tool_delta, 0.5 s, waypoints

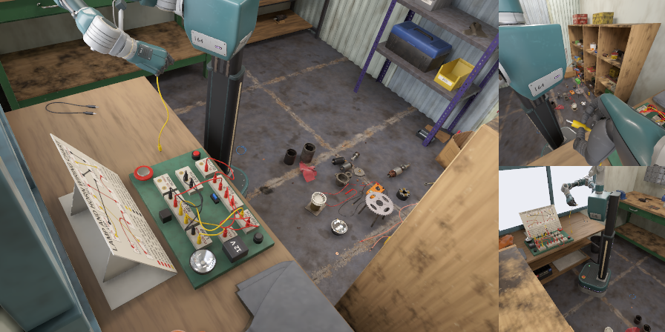R -186 670 992, 8 79 61, 99 0 -13, 1, tips 18 35 106, 19 56 108, 7 45 64, -10 42 57, -22 42 51. Base. Camera 1791, 10 74 67, 99 -14 0

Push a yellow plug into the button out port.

R427605493501452497499t501505498i500495498m500500500r500500500l500500500 B500500500
